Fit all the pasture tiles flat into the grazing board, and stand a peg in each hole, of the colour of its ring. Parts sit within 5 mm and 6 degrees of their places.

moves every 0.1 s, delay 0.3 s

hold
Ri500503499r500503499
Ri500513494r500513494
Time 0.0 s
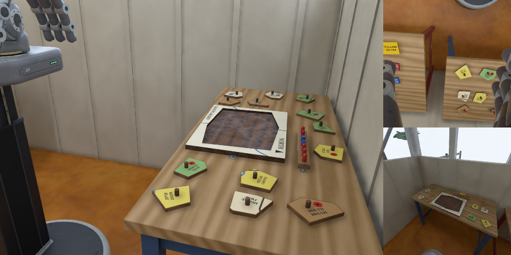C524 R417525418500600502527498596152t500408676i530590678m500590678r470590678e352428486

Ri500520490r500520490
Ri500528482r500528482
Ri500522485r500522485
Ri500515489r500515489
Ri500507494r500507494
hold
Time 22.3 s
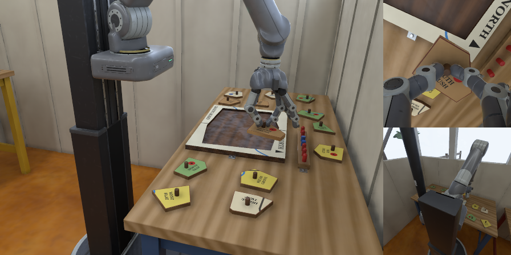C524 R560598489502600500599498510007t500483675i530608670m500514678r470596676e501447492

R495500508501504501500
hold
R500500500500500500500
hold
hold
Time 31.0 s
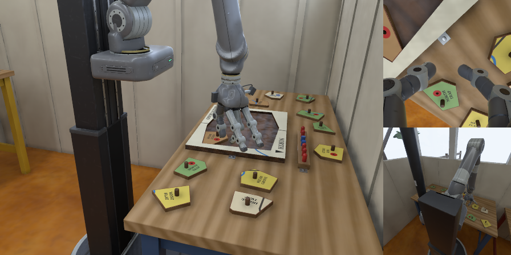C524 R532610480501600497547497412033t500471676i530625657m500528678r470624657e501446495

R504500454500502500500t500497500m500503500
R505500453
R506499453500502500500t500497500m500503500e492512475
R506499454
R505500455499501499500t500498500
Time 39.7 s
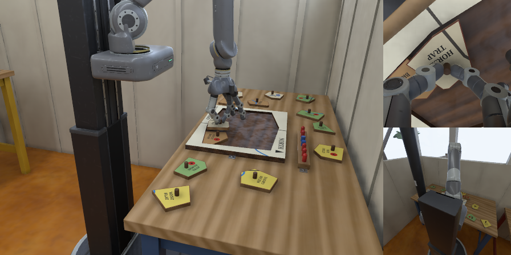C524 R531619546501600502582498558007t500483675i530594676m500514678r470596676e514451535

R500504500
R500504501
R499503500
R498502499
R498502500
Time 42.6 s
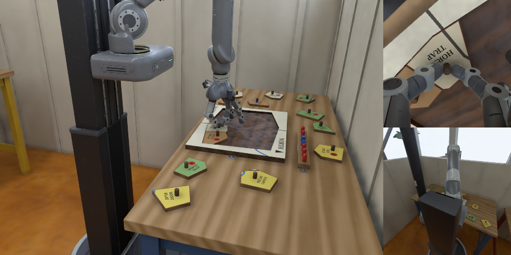C524 R530623546502600505583495556011t500481675i530594676m500516678r470596676e517454537

Rt500492501i500518488r500516489
Rt500493501i500513490m500501500r500514489
Rr500511491
Ri500505495
Rt500498500
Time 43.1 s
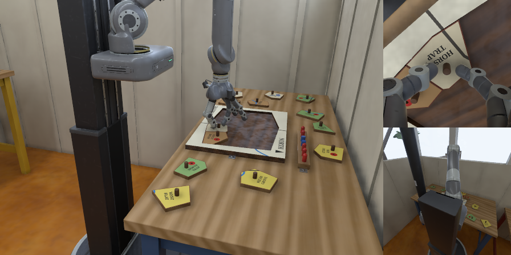C524 R530623546502600505583495556027t500473676i530615665m500523678r470613666e517454537

Ri500502498
Rt500500501r500501499
R500494500500499500500t500500501
R500483499500498500500t500501501
R502476490500495500500t500503500
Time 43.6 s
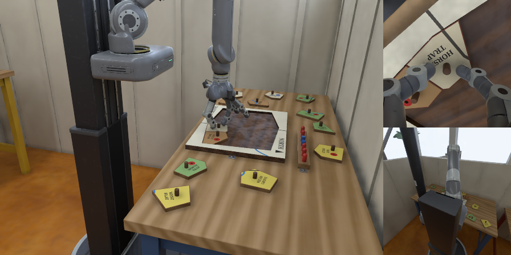C524 R530623546502600505583496556030t500470676i530624657m500524678r470624658e517454537

R506475477500492500500t500504499e481481459
R509480466500490500500e483486455
R509488458500488501500e488494453
R509495454500486501500t500499500m500502500e492500453
R509499453500485500500e492504454
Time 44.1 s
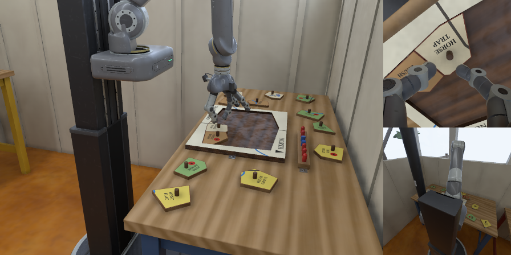C524 R531614541502600504578496562029t500472676i530625657m500524678r470624657e510447525

R509500454499484500500t500497500m500503500e491505456
R510499456499483500500e490506460
R511499457500483500500t500497500m500503500
R510500457500484500500
R509500457499484500500t500497500m500504500
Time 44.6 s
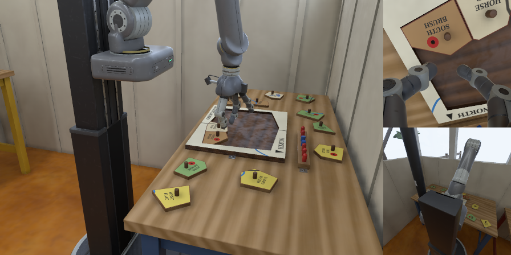C524 R535611516500600504558496581030t500472676i530625657m500526678r470624657e504447500

R510500457499483499500t500497500
R510500457499483499500t500496500m500504500
R510500455499483500500m500502500
R509500453499483500500t500497500m500503500
R508500453499484499500
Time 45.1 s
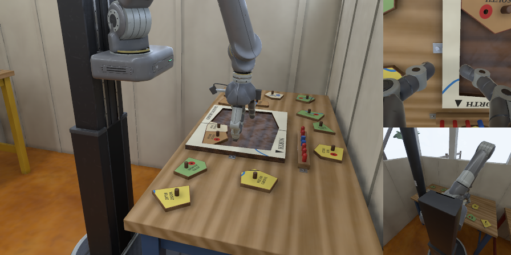C524 R540610492499600504528497596038t500468676i530625657m500530678r470624657e497452479

R509503454499486499500t500498500m500502500
R510508456499487500500t500498500
R509511462499489500500
R506510472499493499500
R503506484499496499500
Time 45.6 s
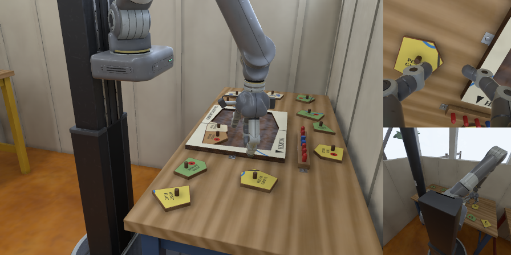C524 R545611466499600502497497600045t500465676i530625657m500534678r470624657e489459464

R501502493
hold
hold
R500500501500500500500
hold
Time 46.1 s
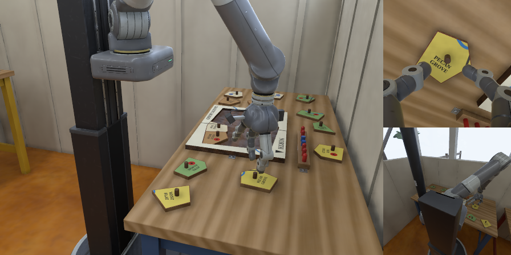C524 R547615453499600502484498599047t500463676i530625657m500534678r470624657e488466457

hold
R500503500
R500508501t500503500m500497500
R500511501t500503499i500499501m500494499r500499501
R500511501t500503500i500500501m500496500r500501500
R500510502t500501500m500499500
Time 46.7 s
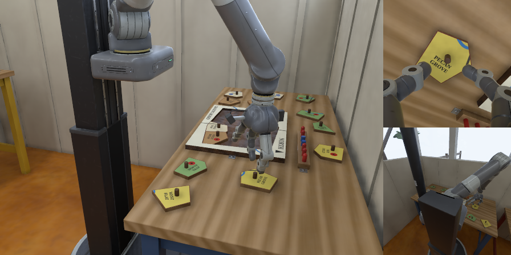C524 R547616453499600502484498599047t500463676i530625657m500534678r470624657e489466457

R500509501t500504500i500498502m500495499r500498502
R500508500t500503500i500499500m500497500r500499501
R500507500t500505500m500495500
R500506500t500504500i500502498m500496500r500501499
R500504500t500504500
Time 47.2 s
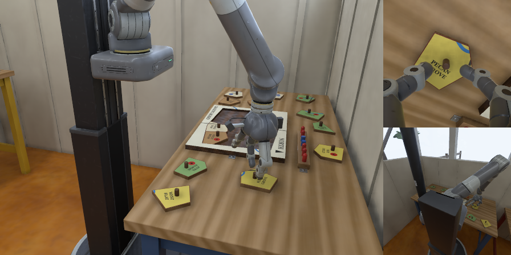C524 R548621453499600502484498599040t500466676i530624658m500530678r470625657e492470456

R500503500t500501500m500500501
R500502500t500503499i500503497m500495499r500498501
R500501501t500503500i500503497m500499500r500500499
Rt500503499m500494498r500499501
R500500500t500502501i500504496m500501501r500502499
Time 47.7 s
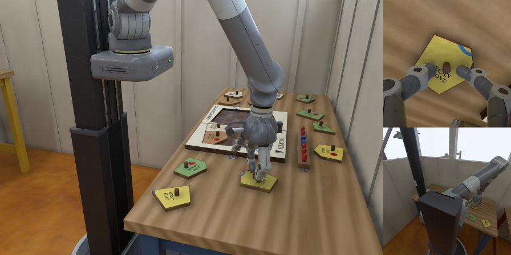C524 R548624453499600502484498599029t500472676i530621660m500524678r470625657e493472455

Rt500502500i500504497m500496499r500500501
Rt500502501i500504496m500498501r500501500
R500500499t500504500i500504496m500496500
Rm500497501
Rt500505500m500496500
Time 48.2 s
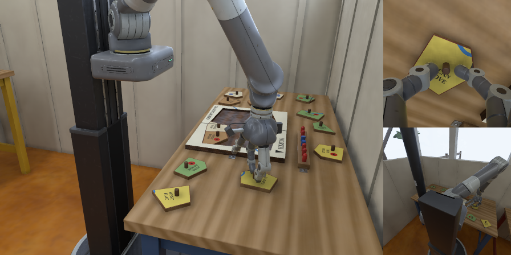C524 R548625453499600502484498599023t500475676i530621661m500521678r470625657e494472455

Rt500504500m500496500
Rt500504500m500495500
Rt500504500m500495500
R500498499t500501500m500499500
R500488499t500504499i500498502m500493497r500499501
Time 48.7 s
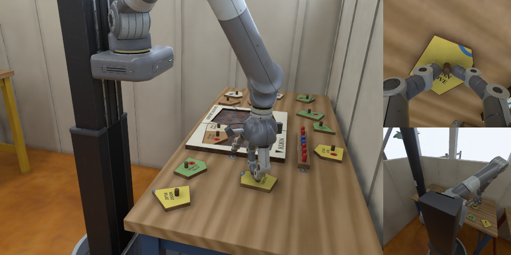C524 R548625453499600502484498599012t500480676i530624657m500516678r470624657e493472455

R500478501500501500500t500508497i500494505m500487494r500495504
R499472509500505500500t500511495i500493506m500483492r500491507
R499472517500509500500i500492506r500492507
R499480523500513500500t500511496i500492506m500483493r500492506e497482514
R498489526500516501500i500492506r500492506e503487514
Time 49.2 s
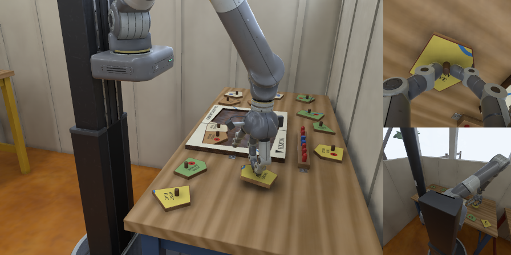C524 R548618454499600502486498599008t500482676i530621660m500513678r470621660e491469456

R497495526501517501500i500492505r500492505e507489516
R497498527501517500500i500492505r500492505e508490516
R497499526500517500500i500492505r500493504
R498499525500517500500i500492505r500493504
R498500523501517500500i500492505r500494503
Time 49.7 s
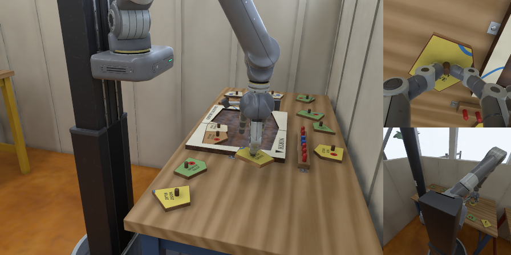C524 R547610467500600502514498599007t500482675i530609668m500513678r470608670e491459465

R498500523501517500500i500493504r500495503
R498499522500517500500
R498499523500517500500r500496501
R498500522501517500500r500499500
R498500522501517500500i500499500r500499500
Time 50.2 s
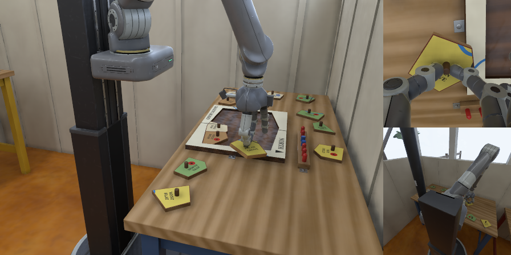C524 R546610481501600502546498589007t500483675i530598675m500513678r470600674e496454474

R498499521500517500500r500498501
R499499522500517500500
R499500521500517500500i500498500
R498500521500517500500
R498500521501517500500
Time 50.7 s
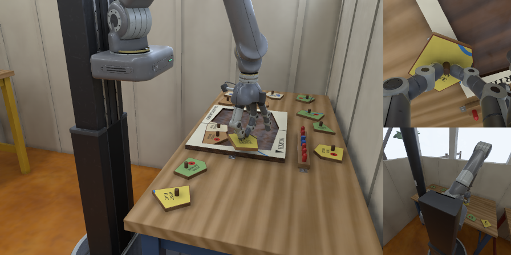C524 R546610493502600502573497568007t500483675i530596676m500513678r470596676e501451485

R499500521500517500500
R498500520500517500500
R498500520500517500500
R497500520500517500500
R498500520500517500500
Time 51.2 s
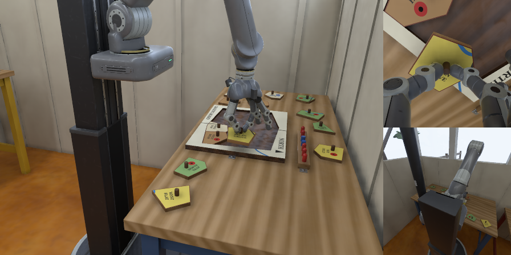C524 R546610504502600502592497539007t500483675i530594676m500513678r470595676e505449496

R498499520500517500500
R498499520500517500500
R498499520500517500500
R498500520500517500500
R498500521500517500500
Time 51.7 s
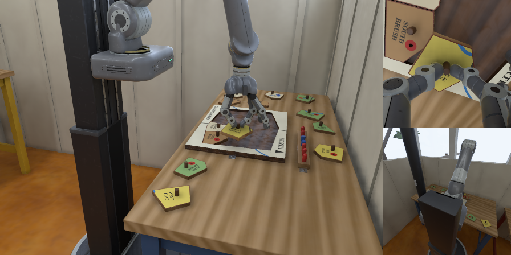C524 R545610515503600501600497506007t500483675i530594676m500513678r470595676e508447508

R498500521500517500500
R498500521500517500500
R498500521501517499500
R498499522500517499500
R498499523500517500500
